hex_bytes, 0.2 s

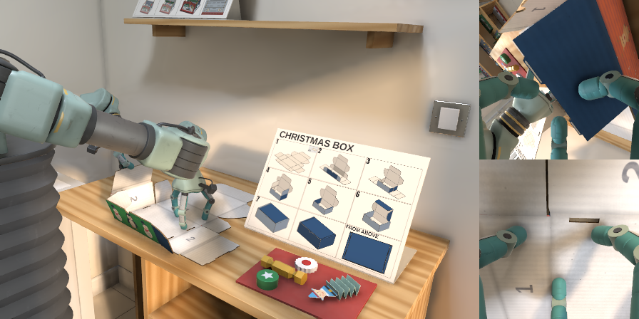R -130 523 1062, -1 100 0, -94 -1 -34, 75, tips 0 -45 146, 39 23 146, -39 23 147. L -284 399 1121, 53 71 -47, -53 71 47, 44, tips 0 30 132, 26 -15 133, -26 -15 133. Base. Camera 540, 1 31 95, 100 -3 0

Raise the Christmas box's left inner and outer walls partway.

7FC8047FE8008008006828008008008008008008008008007FD9EA70E800800800B10800800800800800800800800800800800800
